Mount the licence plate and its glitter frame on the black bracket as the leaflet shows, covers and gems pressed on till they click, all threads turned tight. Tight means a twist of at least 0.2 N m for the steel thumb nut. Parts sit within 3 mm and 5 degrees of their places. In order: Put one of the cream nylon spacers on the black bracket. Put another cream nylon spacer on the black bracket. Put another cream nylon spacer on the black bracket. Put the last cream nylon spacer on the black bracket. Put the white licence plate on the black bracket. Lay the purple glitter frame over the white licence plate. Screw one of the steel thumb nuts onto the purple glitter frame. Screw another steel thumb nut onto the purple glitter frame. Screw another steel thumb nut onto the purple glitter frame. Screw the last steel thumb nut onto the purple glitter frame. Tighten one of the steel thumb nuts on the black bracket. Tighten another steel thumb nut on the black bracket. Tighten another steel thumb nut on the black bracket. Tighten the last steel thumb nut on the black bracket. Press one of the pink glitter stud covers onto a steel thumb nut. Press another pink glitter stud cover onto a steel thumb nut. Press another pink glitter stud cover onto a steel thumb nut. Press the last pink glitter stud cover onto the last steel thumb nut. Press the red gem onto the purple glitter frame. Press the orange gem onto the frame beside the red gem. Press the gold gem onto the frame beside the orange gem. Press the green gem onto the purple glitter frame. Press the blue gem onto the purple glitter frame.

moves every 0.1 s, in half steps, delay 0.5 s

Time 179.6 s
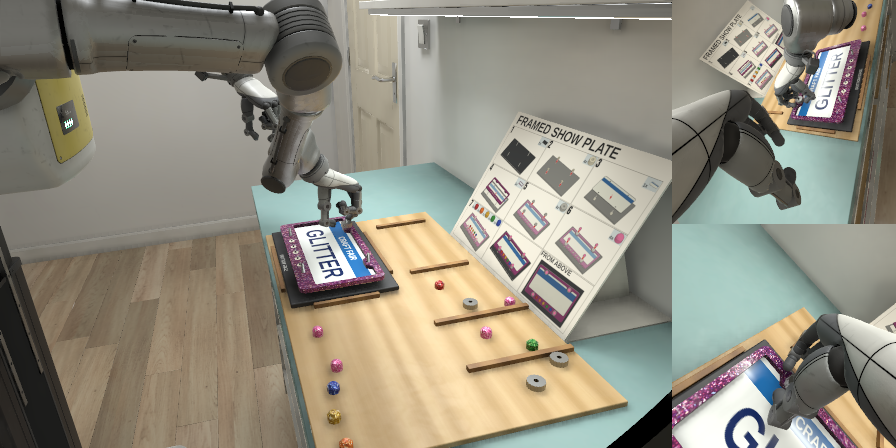C523 R493614517500600500584500554013t516531622i518573624m507547580r489544571e485513431 L451573558500600500416500554018t516473622i517425624m507453580r489457572e350496596

R527496537i500496499
R500498537i500501501
R486498536
R485498532t502508499
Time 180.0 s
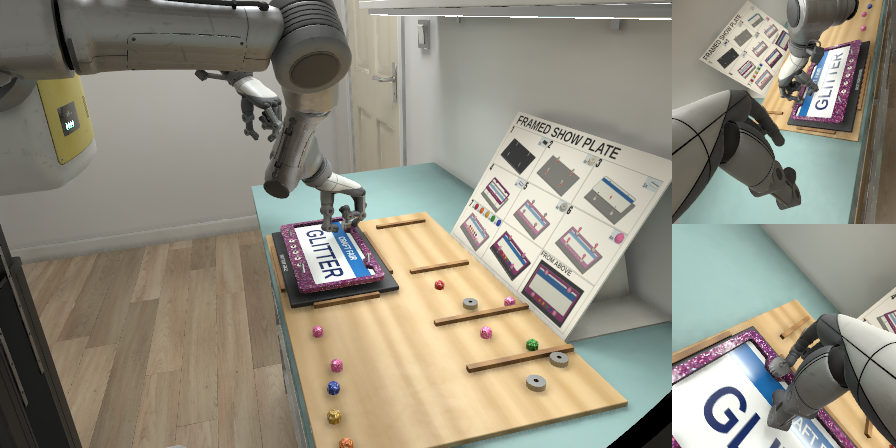C523 R497614511500600500584500554018t516528622i517578625m507547580r489544571e488511425 L451573557500600500416500554018t516473622i517425624m507453580r489457572e350496596

R486498499t502512498i500501500e497496508
R487498467t502512498
R491496465t502509498
hold
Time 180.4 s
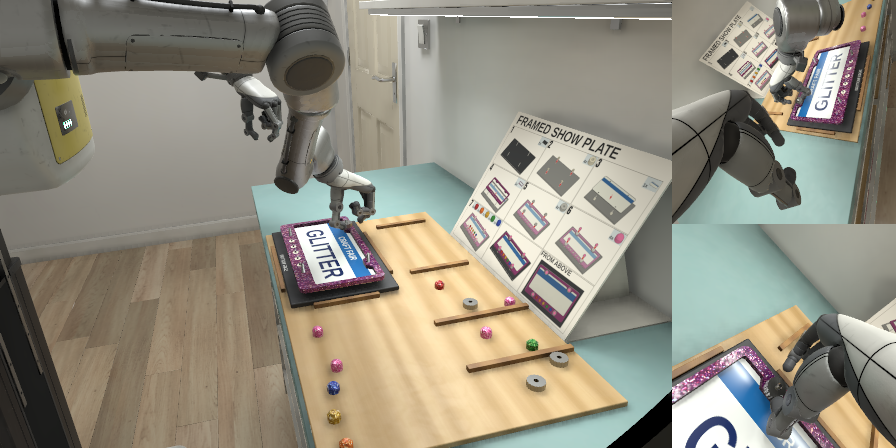C523 R501614517499600500584501554024t515520623i518572623m507547580r489544571e486512429 L451573557500600500416500554018t516473622i517425624m507453580r489457572e350496595

hold
Rt500501500
R502498499t500499500
R519500491
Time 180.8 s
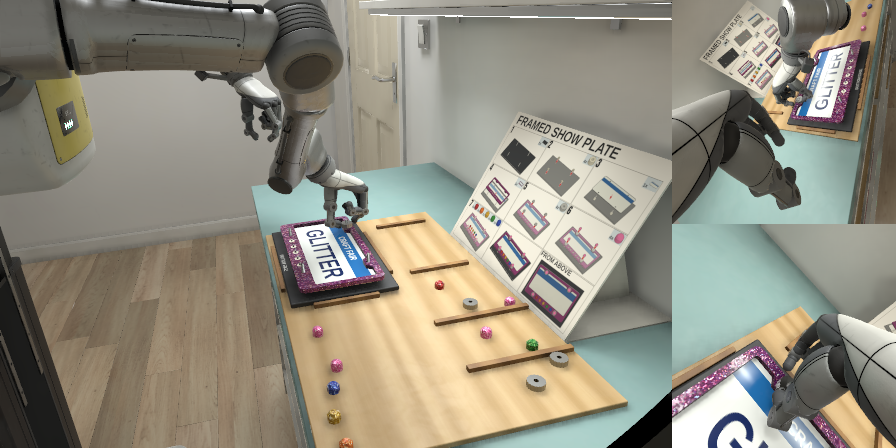C523 R498615517500600500584500554014t516530622i518573624m507547580r489544571e486512431 L451573558500600500416500554018t516473622i517425624m507453580r489457572e350497596

R535500488t500498500
R524500503
R501498523
R486498536e482506534
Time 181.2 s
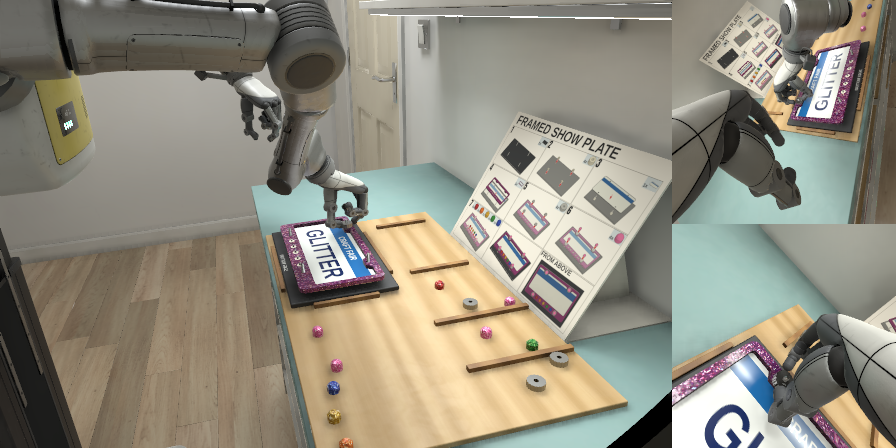C523 R498614516500600500584500554012t517532621i518573624m507547580r489544571e487512429 L451573557500600500416500554018t516473622i517425624m507453580r489457572e350496595

R478498538t502509499e481504536
R464498510t502513499e492500515
R453498477t502513498e505496490
R469498458t501504500e511496479
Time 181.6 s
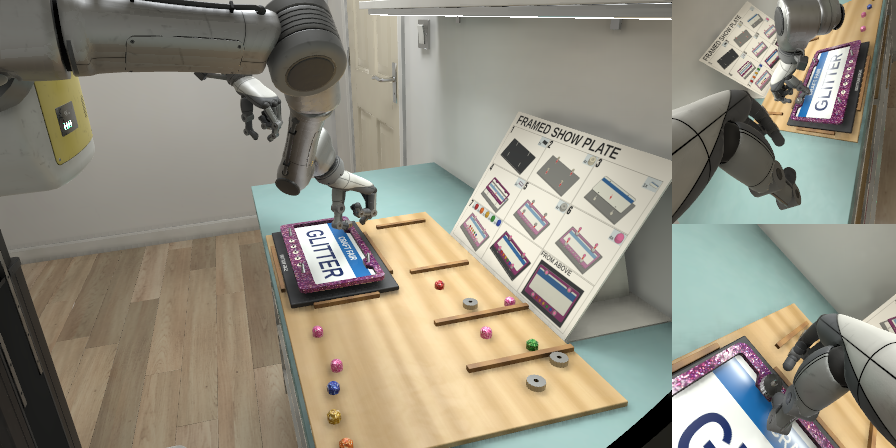C523 R502615515500600500584500554020t515524622i518573624m507547580r489544571e487512428 L451573557500600500416500554018t516473622i517425624m507453580r489457572e350496596

R493498456t500498500
R503500458t499496501i501490498
R509500468i501488497
R527500495i502486496
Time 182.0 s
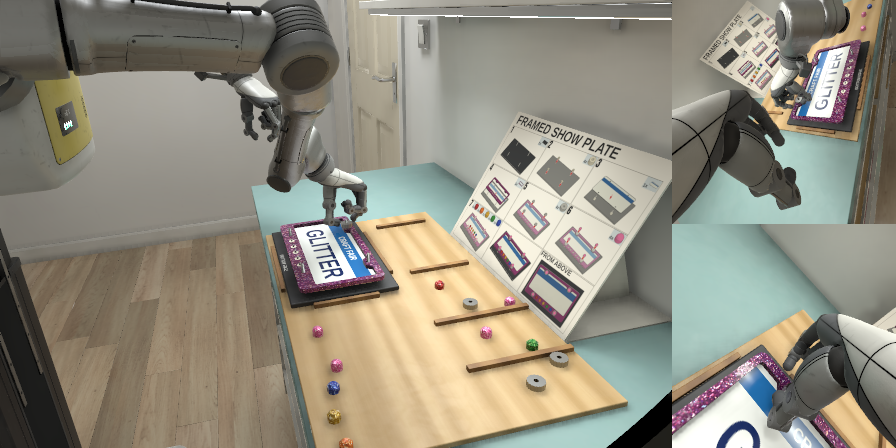C523 R496615520500600500584500554015t516530622i518575624m507547580r489544571e485513433 L450573558500600500416500554018t516473622i517425624m507453580r489457572e350497595

R544498523i502487496e492502521
R529498536i501494498e485502532
R502496536i499503501e484506533
R486496536i499505502e482508531
